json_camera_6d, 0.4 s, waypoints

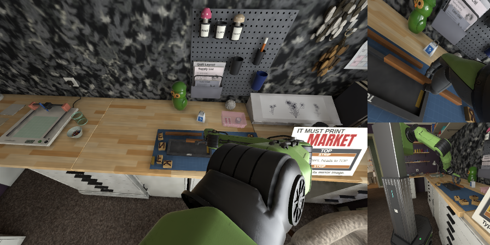R 142 116 849, 3 59 80, 7 -80 59, 14, tips 15 32 124, 23 61 125, 6 61 124, -10 42 56. Base. Head -48 50. Camera 1541, 0 -64 -77
{"arm": {"position": [0.142, 0.116, 0.849], "rotation": [-0.997, -0.045, 0.065, 0.075, -0.803, 0.592], "gripper": 0.014, "thumb": [0.015, 0.032, 0.124], "index": [0.023, 0.061, 0.125], "middle": [0.006, 0.061, 0.124], "ring": [-0.010, 0.042, 0.056]}, "base": [0.000, 0.000, 0.000], "head": [-0.837, 0.871]}

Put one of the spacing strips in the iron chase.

{"arm": {"position": [0.095, 0.122, 0.825], "rotation": [-0.997, -0.047, 0.063, 0.075, -0.790, 0.608], "gripper": 0.000, "thumb": [0.016, 0.044, 0.120], "index": [0.023, 0.056, 0.123], "middle": [0.006, 0.055, 0.122], "ring": [-0.010, 0.042, 0.056]}, "base": [0.000, 0.000, 0.000], "head": [-0.837, 0.872]}
